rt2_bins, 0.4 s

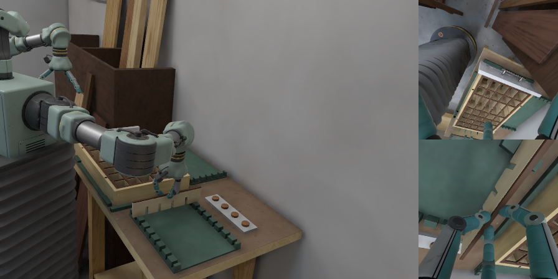R 240 -503 78, 7 13 -99, 48 86 14, 21, tips 0 -4 146, 22 14 147, -22 14 148. L 445 209 265, 0 0 -100, 89 45 0, 142, tips 0 109 127, 95 -55 129, -95 -55 129. Base. Camera -691 -1046 715, 85 38 -37, 44 -89 11

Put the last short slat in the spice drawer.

0 127 128 133 128 128 128 222 128 128 128 128 128 128 128 128 128 128 128 128 128 128 128 0 128 128 128 128 128 128 128 128 128 128 128 128
